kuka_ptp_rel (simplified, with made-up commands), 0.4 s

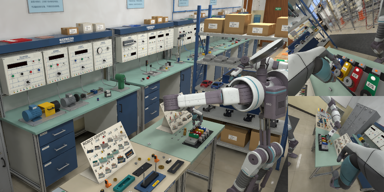R joints 108 74 -96 97 125 -72 -62, 598 -401 383, 0 0 -100, 17 99 0, 22, tips 24 29 133, 25 88 135, 9 54 92. L joints 84 52 -100 107 105 -45 -54, 535 114 111, 0 0 -100, 11 99 0, 2, tips 3 -41 153, 40 -72 155, 9 -55 87. Torso joints 558. Base. Camera -1105 1653 1169, 81 -49 -34, -52 -86 0

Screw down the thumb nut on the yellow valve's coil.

R: PTP_REL {A1 -0.02, A2 -0.02, A3 -0.01, A4 -0.06, A5 0.02, A6 -0.01, A7 -0.04}
R: GRIP(21.9)
L: GRIP(14.0)
L: SET_thumb({thumb_x 17.3, thumb_y 5.0, thumb_z 0.2})
L: SET_index({index_x -15.1, index_y -4.0, index_z -0.3})
